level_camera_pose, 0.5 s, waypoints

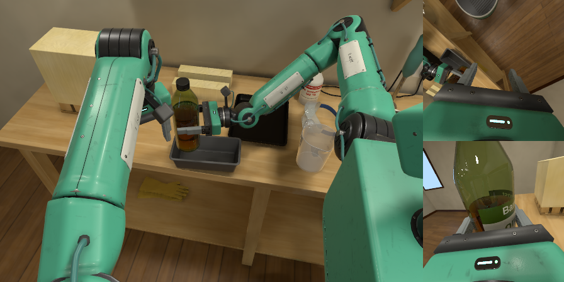R -101 656 681, -99 0 -11, -11 0 99, 80. L -135 463 418, 0 100 0, -87 0 -49, 74. Camera 893, 0 74 67, 100 1 0
R475664420401500489489500599080 L466616355500600500413500451074

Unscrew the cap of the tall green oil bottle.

R474665385405500470470501595070 L474616363500600500404500473069
